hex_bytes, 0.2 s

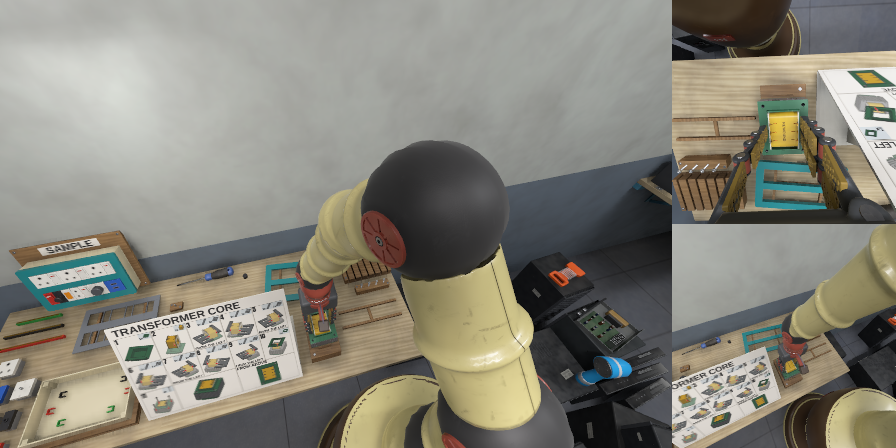R -44 800 324, 0 100 0, -97 0 -26, 51. Base. Camera 1681, 0 75 66, 100 0 0

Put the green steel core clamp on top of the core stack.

800801815800800800A59800800800
